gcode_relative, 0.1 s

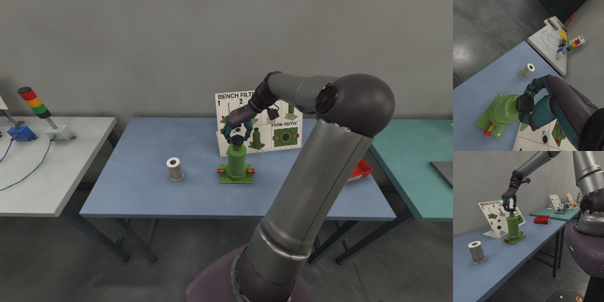R 476 -179 226, 0 -1 -100, 38 92 -1, 42, tips 16 19 124, 25 76 125, 6 75 125, -10 42 56, -22 42 51. Base. Camera 13 114 742, 60 -32 -73, -47 -88 0

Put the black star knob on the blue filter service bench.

G91 G1 X-0.5 Y-0.1 Z3.6 A0.0 B0.0 C3.3 S27.1
